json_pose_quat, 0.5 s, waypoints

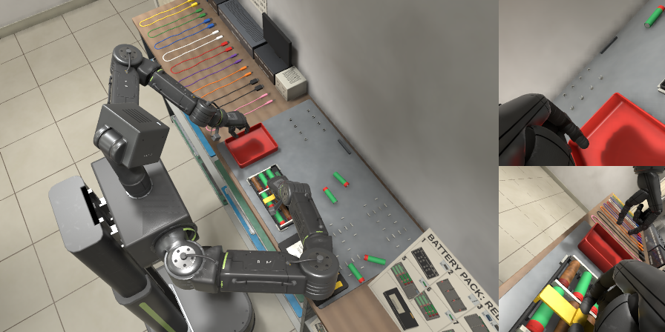R 421 -15 65, 2 5 -100, -2 100 5, 5, tips 15 26 90, 15 50 92, 6 37 53, -9 36 47, -18 35 42. L 431 243 102, 10 -1 -99, -99 10 -10, 12, tips 13 -22 105, 13 -57 106, 6 -37 62, -8 -34 55, -18 -33 50. Base. Camera 103 -617 1370, 19 49 -85, 88 -47 -7
{"right": {"position": [0.421, -0.015, 0.065], "rotation": [0.009, -0.010, 1.000, 0.026], "gripper": 0.005, "thumb": [0.015, 0.026, 0.090], "index": [0.015, 0.050, 0.092], "middle": [0.006, 0.037, 0.053], "ring": [-0.009, 0.036, 0.047], "little": [-0.018, 0.035, 0.042]}, "left": {"position": [0.431, 0.243, 0.102], "rotation": [0.034, -0.670, 0.741, -0.037], "gripper": 0.012, "thumb": [0.013, -0.022, 0.105], "index": [0.013, -0.057, 0.106], "middle": [0.006, -0.037, 0.062], "ring": [-0.008, -0.034, 0.055], "little": [-0.018, -0.033, 0.050]}, "base": [0.000, 0.000, 0.000]}

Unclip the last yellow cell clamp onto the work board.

{"right": {"position": [0.404, -0.157, 0.056], "rotation": [0.015, -0.024, 0.999, 0.034], "gripper": 0.000, "thumb": [0.016, 0.039, 0.083], "index": [0.018, 0.037, 0.084]}, "left": {"rotation": [0.035, -0.670, 0.741, -0.037], "thumb": [0.012, -0.022, 0.105]}}
